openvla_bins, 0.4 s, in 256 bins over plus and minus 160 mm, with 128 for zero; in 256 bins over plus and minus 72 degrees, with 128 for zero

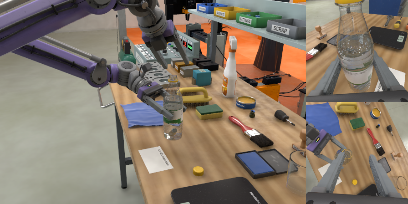R 64 -115 820, 41 52 75, 91 -16 -39, 55. L 74 32 902, 71 56 -43, -66 33 -68, 59. Camera 1415, -2 -91 -41

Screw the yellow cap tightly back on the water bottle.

140 171 110 99 95 99 174 75 141 109 128 128 128 158
